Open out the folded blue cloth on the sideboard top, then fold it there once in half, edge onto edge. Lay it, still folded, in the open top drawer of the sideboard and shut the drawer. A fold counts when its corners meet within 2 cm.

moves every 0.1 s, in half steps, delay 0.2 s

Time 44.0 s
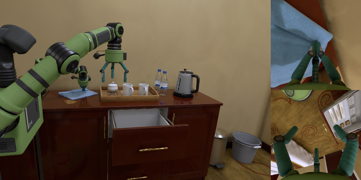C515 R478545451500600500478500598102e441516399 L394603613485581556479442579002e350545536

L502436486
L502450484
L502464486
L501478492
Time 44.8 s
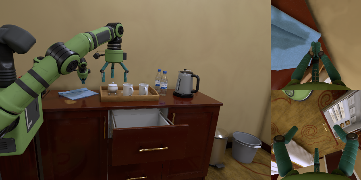C515 R478545451500600500478500598102e441516399 L394587612485581556479442578002e349542534

hold
L503504488498494499513
L507510468493480495500
L511516442486460492533
L517524416481442488500e524526516
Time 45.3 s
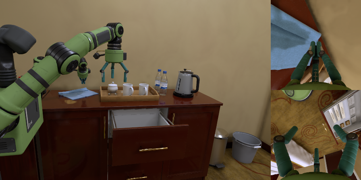C515 R478545451500600500478500598102e441516399 L394587611484581556478442578013e349542534

L522530401478430486538e527532518
L523534393476424486500
L519540402478432486522
L515548422480446490500
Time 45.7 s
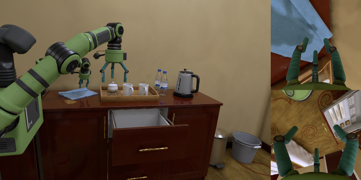C515 R478545451500600500478500598102e441516399 L397591598475588541451452572060e352545536

L510556450488464493500
L504556474
L502546490
L502534496
